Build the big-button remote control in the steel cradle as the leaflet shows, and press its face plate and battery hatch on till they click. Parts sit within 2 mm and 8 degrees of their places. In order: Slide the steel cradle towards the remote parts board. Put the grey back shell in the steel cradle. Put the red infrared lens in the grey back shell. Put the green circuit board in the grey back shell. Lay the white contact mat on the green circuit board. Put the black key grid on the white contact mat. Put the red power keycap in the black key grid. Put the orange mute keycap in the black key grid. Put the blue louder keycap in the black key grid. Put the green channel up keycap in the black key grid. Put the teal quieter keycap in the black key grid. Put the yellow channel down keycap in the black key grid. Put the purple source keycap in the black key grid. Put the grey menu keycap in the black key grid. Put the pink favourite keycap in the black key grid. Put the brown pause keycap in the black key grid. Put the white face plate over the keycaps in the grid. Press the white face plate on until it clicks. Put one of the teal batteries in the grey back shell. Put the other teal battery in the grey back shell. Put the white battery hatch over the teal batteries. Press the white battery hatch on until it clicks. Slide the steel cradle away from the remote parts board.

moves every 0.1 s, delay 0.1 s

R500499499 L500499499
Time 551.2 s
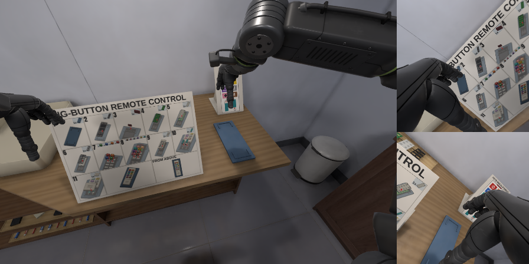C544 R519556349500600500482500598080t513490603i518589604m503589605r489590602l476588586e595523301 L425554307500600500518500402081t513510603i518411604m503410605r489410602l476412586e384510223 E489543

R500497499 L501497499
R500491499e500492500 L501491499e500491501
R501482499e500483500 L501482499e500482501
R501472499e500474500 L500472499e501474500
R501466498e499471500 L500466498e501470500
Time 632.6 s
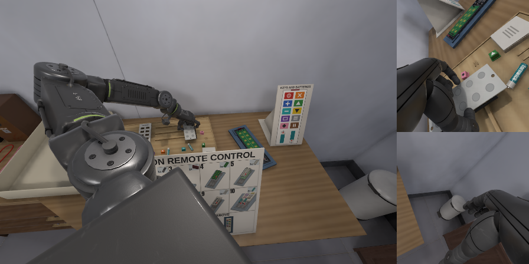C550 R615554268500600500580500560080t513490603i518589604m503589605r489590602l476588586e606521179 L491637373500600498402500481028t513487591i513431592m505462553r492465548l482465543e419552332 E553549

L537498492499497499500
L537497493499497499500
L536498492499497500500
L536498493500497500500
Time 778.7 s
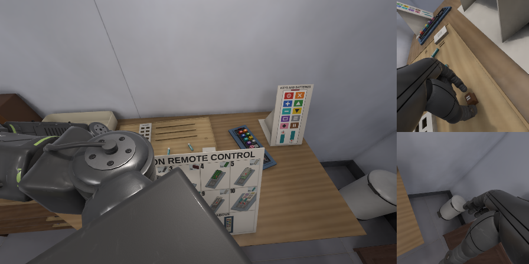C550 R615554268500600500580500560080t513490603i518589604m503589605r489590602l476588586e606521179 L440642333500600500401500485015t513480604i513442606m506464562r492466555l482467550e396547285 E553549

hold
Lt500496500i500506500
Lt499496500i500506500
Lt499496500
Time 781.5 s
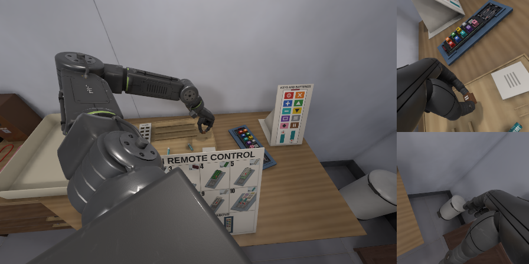C550 R615554268500600500580500560080t513490603i518589604m503589605r489590602l476588586e606521179 L510627363483597483407479471005t513473604i513450605m506462553r492466548l482466543e430552341 E553549

L575504487498497502500e559546519
L576505486498497502500e566541516
L575506486497497503500
L575507487497496503500
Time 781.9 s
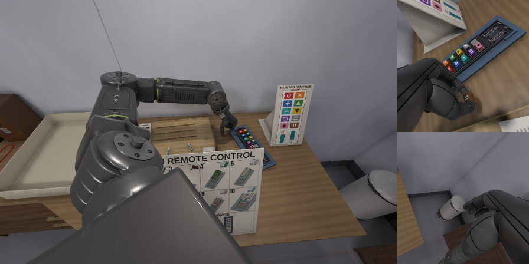C550 R615554268500600500580500560080t513490603i518589604m503589605r489590602l476588586e605521178 L533628360481596479408475469005t513473604i513450605m506462553r492466548l482466543e448567347 E553549

L573508488496496504500
L568509489496496504500
L555511491497497503500
L539512493498498502500
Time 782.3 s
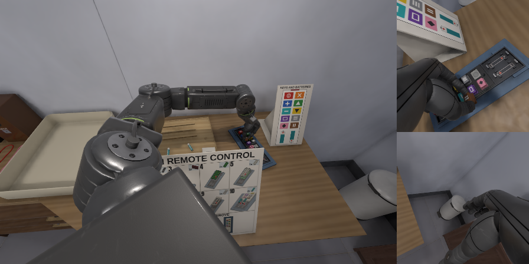C550 R615554268500600500580500560080t513490603i518589604m503589605r489590602l476588586e605521178 L555631356478594474411470466005t513473604i513450605m506462553r492466548l482466543e470577349 E553549

L522509496t502489497r500499499l500499499
L509506498500499500500
hold
hold
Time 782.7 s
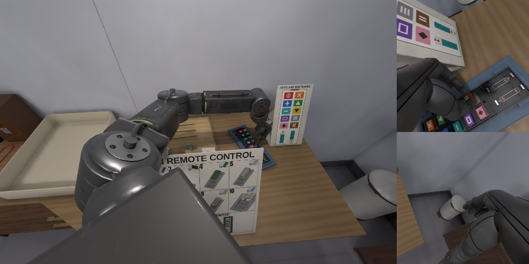C550 R615554268500600500580500560080t513490603i518589604m503589605r489590602l476588586e605521178 L565634355477593471412467465005t513474604i513450605m506462553r492465547l482465543e481580347 E553549

hold
hold
L500500499501501500500
L500500499502501500500
L501502498503502500500
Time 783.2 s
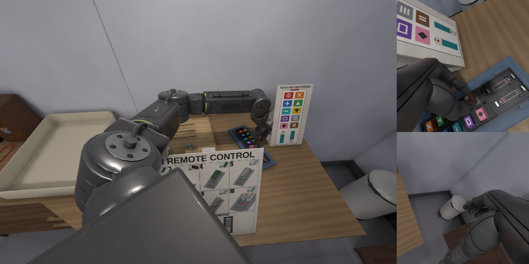C550 R615554268500600500580500560080t513490603i518589604m503589605r489590602l476588586e605521178 L566634355477593472412468465005t513474604i513450605m506462553r492465547l482465543e481580347 E553549

L501504498504502500500
L500507498
L500509498
L500508500
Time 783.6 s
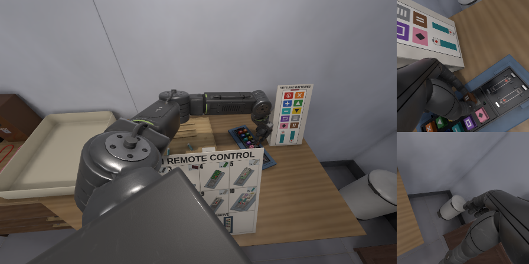C550 R615554268500600500580500560080t513490603i518589604m503589605r489590602l476588586e605521178 L566636355476594475412469465005t513474604i513450605m506462553r492465547l482465543e481580347 E553549

L500506501t501491497i501509497r500499500
Lt500497499i500503499
L500502500t500501500i500499500r500501500
Lt499506501i499493501m500500502r500501502l500501501
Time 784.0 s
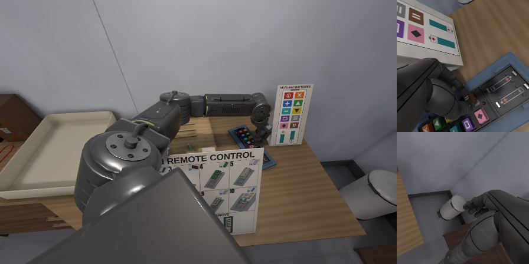C550 R615554268500600500580500560080t513490603i518589604m503589605r489590602l476588586e605521178 L566638355476594476412469465001t514471604i513453605m506462553r492464547l482465542e482581346 E553549

Lt499507500i499491500m499501503r500501503l501501503
Lm499501506r500501505l501501504
Lt500503500m499501506r500501505l500500505
Lr500500502l500501504
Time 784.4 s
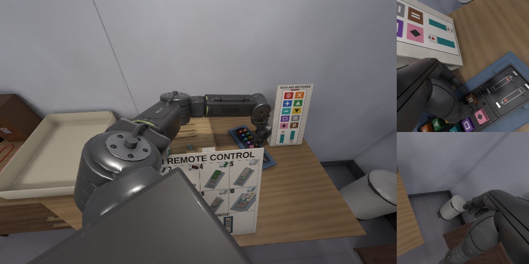C550 R615554268500600500580500560080t513490603i518589604m503589605r489590602l476588586e605521178 L566638355476594476412469465012t513479604i513444605m505463557r492466550l482466545e482581346 E553549

Lm500500502r500500502l500501503
L499498500m500500502r500500502
L499494500
L499488500r500500502
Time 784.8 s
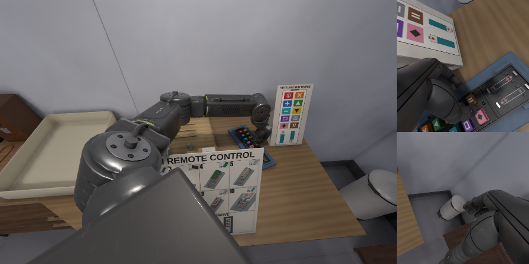C550 R615554268500600500580500560080t513490603i518589604m503589605r489590602l476588586e605521178 L566638355476594476412469465014t513480604i512442605m505464561r492466554l482467549e482581346 E553549

L499482499
L499479499
L499483499
hold
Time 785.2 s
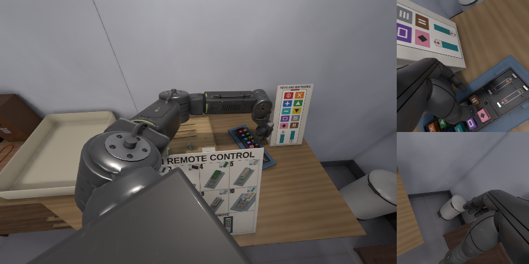C550 R615554268500600500580500560080t513490603i518589604m503589605r489590602l476588586e605521178 L566633355476594476412469465014t513480604i512442605m505464562r492466555l482467549e481580347 E553549

Ll500500501
hold
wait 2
Lt500503501i500495501m500499504
Lt499512502i500485502m499495520
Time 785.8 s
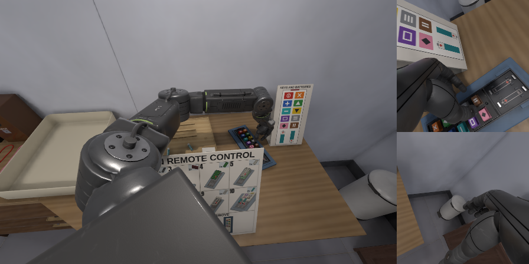C550 R615554268500600500580500560080t513490603i518589604m503589605r489590602l476588586e605521178 L566632355476594476412469465014t513480604i512442605m505464562r492466555l482467550e481579347 E553549

Lt500523501i505476501m498476537
Lt500526498i507476498m499456538
Lt500520497m501456523
Li504493498m501468507
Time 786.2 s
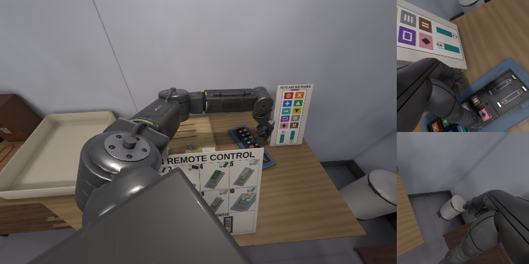C550 R615554268500600500580500560080t513490603i518589604m503589605r489590602l476588586e605521178 L566632355476594476412469465056t512500606i516418606m504444599r492466555l482467550e481579347 E553549

Lm501484500
hold
L498499500t500498500i500502500m501503499
L491498500501501500500t500492501i500505500m501507499
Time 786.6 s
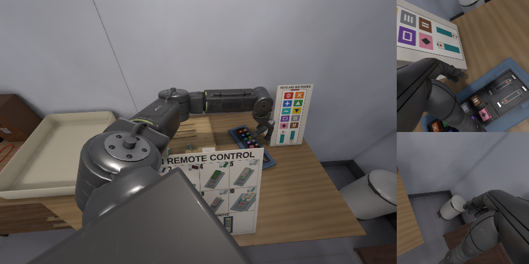C550 R615554268500600500580500560080t513490603i518589604m503589605r489590602l476588586e605521178 L566632355476594476412469465081t512511603i520412605m505411606r492466555l482467550e481579347 E553549

L480498502501501499500t500491501i500504500m500505500
L463498504502502498500t500493501i500500499m500506500
L448499506503503497500i500498498
L435500507503504497500i500497498m500503500
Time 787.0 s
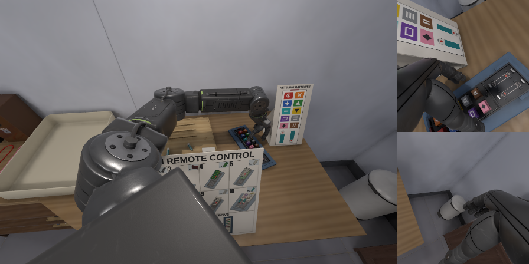C550 R615554268500600500580500560080t513490603i518589604m503589605r489590602l476588586e605521178 L562631356477595477411470466070t512502604i520420607m505418605r492466555l482467550e476578348 E553549

L429501507503504496500t500497500i500493498
L426501508503504496500t500493500i500496499m500503500r500500499l501500499
L425501508503504496500t501500500i501497498m500500501r499500500
L425500508503504497500t500502500i501499499m500499500
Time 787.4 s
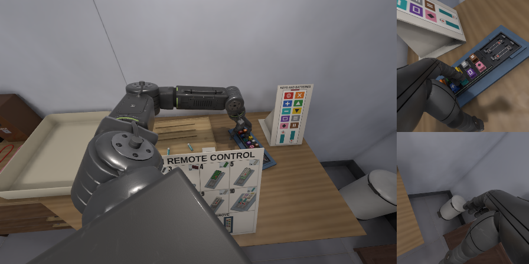C550 R615554268500600500580500560080t513490603i518589604m503589605r489590602l476588586e605521178 L542632358480596482408475468066t512498605i519418607m505421605r492466555l482467550e456573348 E553549

L425500508503504497500i500499499m500499500
L425500508503504497500i500498499
L425500508503504496500i500497498
L425500508504504496500i500496498
